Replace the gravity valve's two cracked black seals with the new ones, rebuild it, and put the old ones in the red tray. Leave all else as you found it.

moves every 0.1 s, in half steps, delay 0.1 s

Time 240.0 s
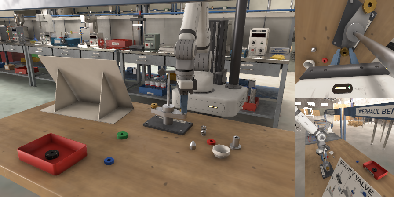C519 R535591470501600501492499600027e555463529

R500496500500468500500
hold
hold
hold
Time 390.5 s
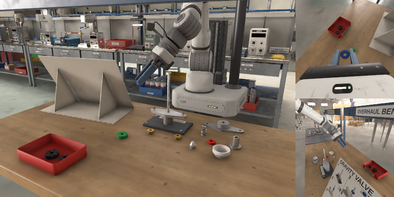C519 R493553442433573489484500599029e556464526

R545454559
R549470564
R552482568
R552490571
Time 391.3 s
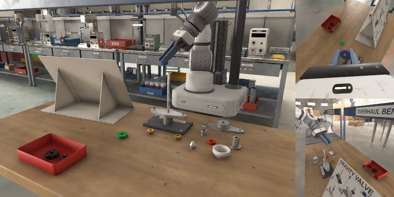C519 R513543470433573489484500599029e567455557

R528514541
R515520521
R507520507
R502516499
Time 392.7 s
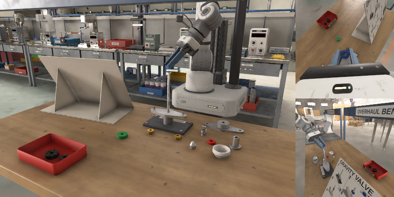C519 R519549477433574490484500599029e568455563

R500504500
R500504500
R500504500
R500504500
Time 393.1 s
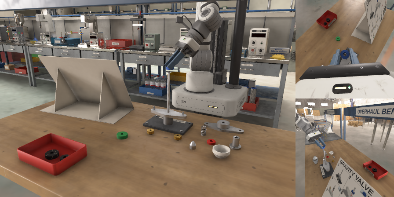C519 R519550477433574490484500599029e568455563

R500504500
R500504500
R500504500
R500504500
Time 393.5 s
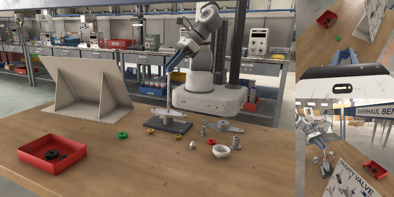C519 R519551477433574490484500599029e568455562

R500504500
R500504500
R500504500
R500500500
hold
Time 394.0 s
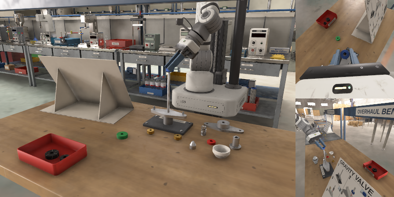C519 R519551477433573490484500599029e568455561

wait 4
R498498501
R497496499
R494496499
hold
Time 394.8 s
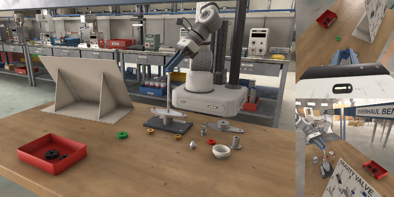C519 R518551477433574490484500599029e568455562

R497500499
hold
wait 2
R500502500
hold
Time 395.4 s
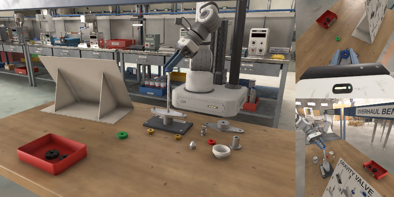C519 R518551477433574490484500599029e568455562

R500504500
R500504500
R500506500
hold
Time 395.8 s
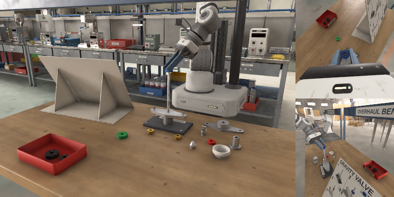C519 R518552477433574490484500599029e568455561

R500504500
R500504500
R500504500
R500504500
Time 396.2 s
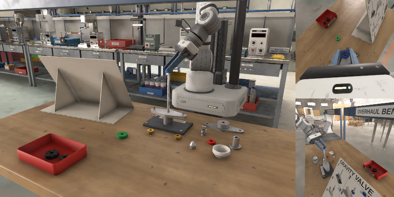C519 R518553477433574490484500599029e568455560

R501504502
R501504502
R500504500
R500504500
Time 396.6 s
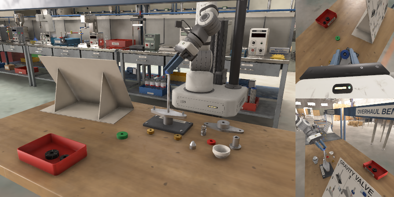C519 R518554477433573490484500599029e568455560

R500504500
R500504500
R500504500
R500506500
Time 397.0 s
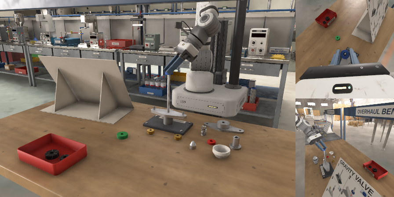C519 R518555477433574490484500599029e568455559

hold
R500504500
R500504500
R500504500
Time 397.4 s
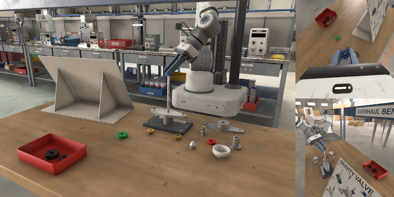C519 R518556477433574490484500599029e567455559

R500504500
R500504500
R500504500
R500504500
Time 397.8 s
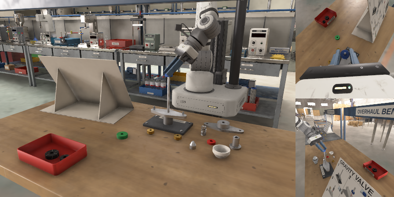C519 R518557477433573490484500599029e567455558

hold
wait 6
R500502500
hold
R500506500
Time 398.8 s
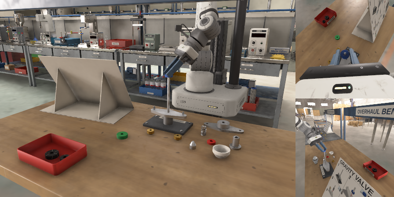C519 R518557477433574490484500599029e567455557

R500508500
R500510500
R500512500
R500512500
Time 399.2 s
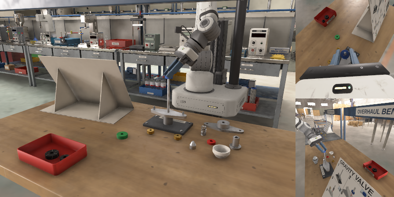C519 R518559477433574490484500599029e567455556

R500512500
R500512500
R500512500
R500510500
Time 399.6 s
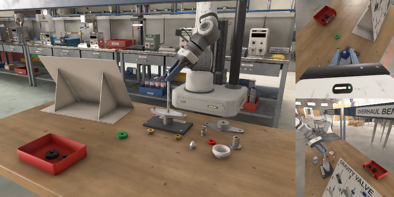C519 R518561477433573490484500599029e567456554

R500510500
R500512500
R500512500
R500512500
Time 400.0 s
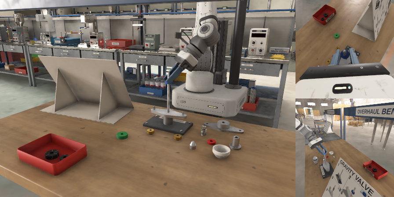C519 R518564477433574490484500599029e567456552

R500512500
R500512500
R500510500
R500510500
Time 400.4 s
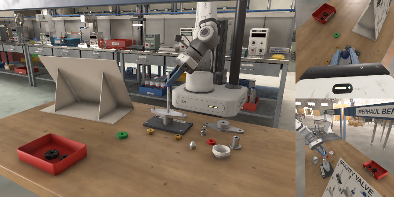C519 R518566477433573490484500599029e566456550

R500510500
R500512500
R500512500
R500512500
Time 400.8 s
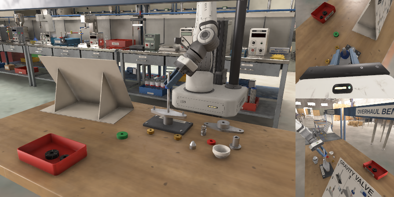C519 R518569477433574490484500599029e566457548

R500510500
R500510500
R500512500
R500512500
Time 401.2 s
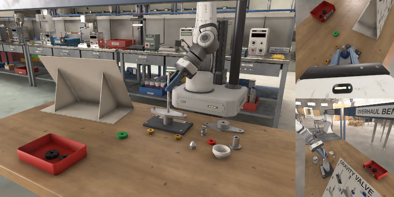C519 R518571477433574490484500599029e566457546

R500512500
R500512500
R500512500
R500512500
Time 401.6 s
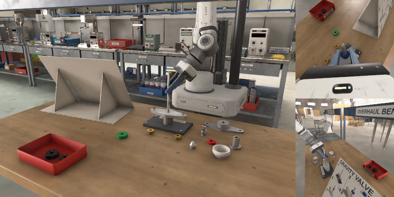C519 R517574477433573490484500599029e565457543

R500512500
R500512500
R500510500
R500510500
